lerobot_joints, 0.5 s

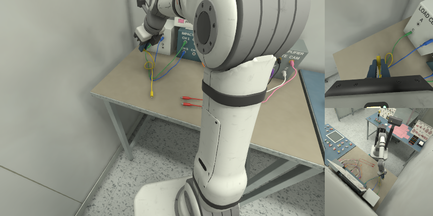R joints -5 12 95 22 46 -42, 640 109 142, 45 31 -84, 57 -82 0, 11. Torso joints 307. Base. Head -10 49. Camera 0 136 475, 64 -11 -76, -17 -98 0
{"j1.pos": -4.8, "j2.pos": 11.6, "j3.pos": 95.4, "j4.pos": 22.0, "j5.pos": 46.0, "j6.pos": -41.7, "grip.pos": 10, "t1.pos": 307.2, "forward.pos": 0.0, "left.pos": 0.0, "turn_left.pos": 0.0, "pan.pos": -10.0, "tilt.pos": 49.2}

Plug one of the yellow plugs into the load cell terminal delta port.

{"j1.pos": -9.1, "j2.pos": 14.0, "j3.pos": 95.6, "j4.pos": -0.6, "j5.pos": 36.3, "j6.pos": 0.8, "grip.pos": 0, "t1.pos": 307.2, "forward.pos": -0.2, "left.pos": 0.0, "turn_left.pos": 0.0, "pan.pos": -10.0, "tilt.pos": 49.2}
